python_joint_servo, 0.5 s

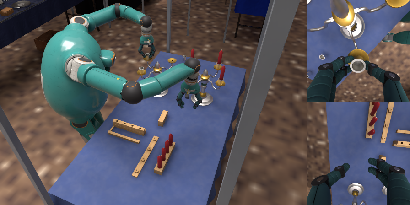R joints 77 77 -61 82 -86 93 52, 497 -411 1011, 0 0 -100, -87 49 0, 43, tips 0 -31 145, 12 30 147, -12 30 146. L joints 82 57 -63 110 -89 94 -111, 419 158 983, -1 1 -100, -100 1 1, 18, tips 0 18 145, 12 -19 146, -12 -15 146. Torso joints 487. Base. Camera 98 -1309 1883, 18 73 -66, 97 -25 -2
right.servo_j([1.345, 1.341, -1.070, 1.431, -1.493, 1.632, 0.913])
right.gripper.move(0.043)
right.move_thumb(0.000, -0.031, 0.145)
right.move_index(0.012, 0.030, 0.147)
right.move_middle(-0.012, 0.030, 0.146)
left.servo_j([1.431, 0.998, -1.108, 1.914, -1.548, 1.645, -1.943])
left.gripper.move(0.018)
left.move_thumb(0.000, 0.018, 0.145)
left.move_index(0.012, -0.019, 0.146)
left.move_middle(-0.012, -0.015, 0.146)
torso.move(0.487)
base.move(0.000, 0.000, 0.000)

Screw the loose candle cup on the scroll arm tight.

right.servo_j([1.344, 1.341, -1.070, 1.429, -1.493, 1.631, 0.912])
right.gripper.move(0.044)
right.move_thumb(0.000, -0.030, 0.145)
right.move_index(0.012, 0.031, 0.147)
left.servo_j([1.438, 1.000, -1.115, 1.910, -1.545, 1.633, -2.660])
left.gripper.move(0.004)
left.move_thumb(0.000, -0.010, 0.130)
left.move_index(0.012, 0.006, 0.135)
left.move_middle(-0.012, 0.007, 0.136)
